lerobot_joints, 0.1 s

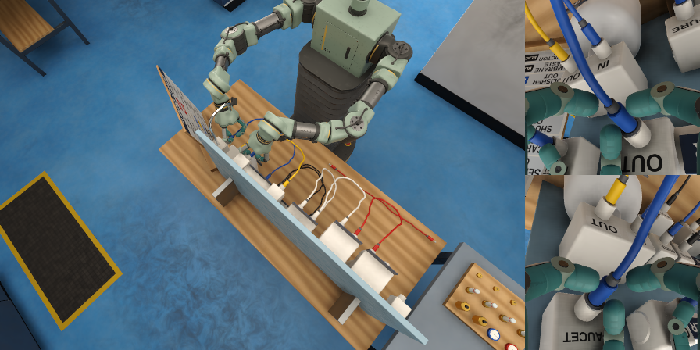R joints 92 18 -74 60 121 -100 -17, 670 -70 343, 20 34 -92, -3 94 34, 24, tips 0 -20 132, 18 10 133, -17 11 132. L joints 91 13 -70 62 116 -106 -11, 662 35 341, 22 -27 -94, 5 96 -27, 24, tips 0 20 132, 18 -10 133, -16 -11 132. Torso joints 387. Base. Camera 913 394 1301, -20 -26 -94, -68 73 -5
{"right_j1.pos": 92.1, "right_j2.pos": 18.4, "right_j3.pos": -73.8, "right_j4.pos": 60.4, "right_j5.pos": 120.8, "right_j6.pos": -100.3, "right_j7.pos": -16.7, "right_grip.pos": 17, "right_thumb_x.pos": 0.0, "right_thumb_y.pos": -20.0, "right_thumb_z.pos": 132.4, "right_index_x.pos": 17.5, "right_index_y.pos": 10.4, "right_index_z.pos": 132.7, "right_middle_x.pos": -16.6, "right_middle_y.pos": 11.1, "right_middle_z.pos": 132.4, "left_j1.pos": 90.6, "left_j2.pos": 13.4, "left_j3.pos": -70.3, "left_j4.pos": 61.6, "left_j5.pos": 115.6, "left_j6.pos": -105.5, "left_j7.pos": -10.6, "left_grip.pos": 17, "left_thumb_x.pos": 0.0, "left_thumb_y.pos": 20.2, "left_thumb_z.pos": 132.4, "left_index_x.pos": 17.7, "left_index_y.pos": -10.4, "left_index_z.pos": 133.0, "left_middle_x.pos": -16.3, "left_middle_y.pos": -11.1, "left_middle_z.pos": 132.3, "t1.pos": 386.8, "forward.pos": 0.0, "left.pos": 0.0, "turn_left.pos": 0.0}

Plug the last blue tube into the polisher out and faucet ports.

{"right_j1.pos": 93.4, "right_j2.pos": 19.9, "right_j3.pos": -73.9, "right_j4.pos": 62.8, "right_j5.pos": 122.5, "right_j6.pos": -101.8, "right_j7.pos": -14.7, "right_grip.pos": 17, "right_thumb_x.pos": 0.0, "right_thumb_y.pos": -19.9, "right_thumb_z.pos": 132.4, "right_index_x.pos": 17.6, "right_index_y.pos": 10.7, "right_index_z.pos": 132.5, "right_middle_x.pos": -20.1, "right_middle_y.pos": 8.7, "right_middle_z.pos": 133.2, "left_j1.pos": 92.2, "left_j2.pos": 14.8, "left_j3.pos": -70.5, "left_j4.pos": 64.0, "left_j5.pos": 118.0, "left_j6.pos": -107.3, "left_j7.pos": -8.1, "left_grip.pos": 18, "left_thumb_x.pos": 0.0, "left_thumb_y.pos": 20.1, "left_thumb_z.pos": 131.7, "left_index_x.pos": 17.8, "left_index_y.pos": -10.7, "left_index_z.pos": 132.8, "left_middle_x.pos": -20.3, "left_middle_y.pos": -8.1, "left_middle_z.pos": 133.2, "t1.pos": 386.8, "forward.pos": 0.2, "left.pos": 0.0, "turn_left.pos": 0.0}
